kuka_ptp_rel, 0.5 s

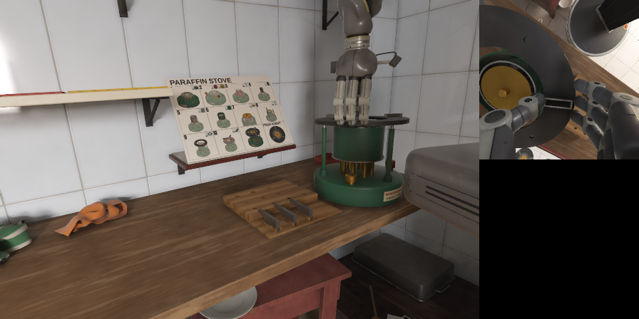R joints -5 3 5 122 -19 62 -146, 467 67 263, 3 -2 -100, -78 63 -4, 47, tips 0 -35 176, 30 32 178, 0 36 178, -30 32 178. Torso joints 804. Base. Camera -228 487 355, 96 -12 -25, -14 -99 -6

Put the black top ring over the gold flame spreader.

PTP_REL {A1 -0.02, A2 0.57, A3 0.02, A4 0.43, A5 0.26, A6 -1.18, A7 0.52}
GRIP(32.0)
